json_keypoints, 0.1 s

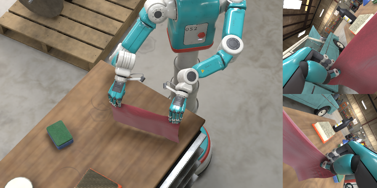R 358 -344 133, 17 -9 -98, 85 -48 19, 0, tips 9 22 83, 14 32 82, 1 31 83, -9 30 80, -18 30 72. L 454 -173 133, 41 -23 -88, -76 44 -47, 0, tips 10 -19 82, 14 -29 81, 2 -28 83, -8 -29 80, -18 -30 72. Camera 1287 -394 1522, -57 8 -82, 16 99 -1
{"right": {"points": [337.4, -332.4, 251.2, 349.1, -338.9, 131.5, 366.2, -348.5, 135.4], "thumb": [9.0, 22.2, 83.0], "index": [13.7, 31.8, 82.5], "middle": [1.3, 31.4, 83.4], "ring": [-8.7, 29.6, 80.3], "little": [-17.9, 30.3, 72.3]}, "left": {"points": [404.2, -145.1, 238.7, 446.2, -168.4, 128.3, 461.5, -177.3, 137.8], "thumb": [10.4, -18.8, 82.0], "index": [13.7, -28.5, 81.2], "middle": [2.3, -27.9, 82.5], "ring": [-8.4, -28.6, 79.9], "little": [-17.5, -30.0, 72.2]}}

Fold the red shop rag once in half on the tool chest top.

{"right": {"points": [337.8, -333.0, 251.4, 349.8, -339.6, 131.8, 367.2, -349.4, 135.8], "thumb": [12.1, 43.7, 74.9], "index": [12.5, 21.2, 77.3], "middle": [2.9, 25.3, 80.2], "ring": [-8.3, 28.6, 79.8], "little": [-17.8, 30.3, 72.3]}, "left": {"points": [404.6, -145.3, 239.7, 447.2, -169.2, 129.7, 462.4, -177.9, 139.3], "thumb": [11.3, -35.0, 76.6], "index": [12.2, -20.1, 76.6], "middle": [3.6, -23.6, 79.9], "ring": [-8.3, -28.4, 79.8], "little": [-17.4, -30.0, 72.2]}}
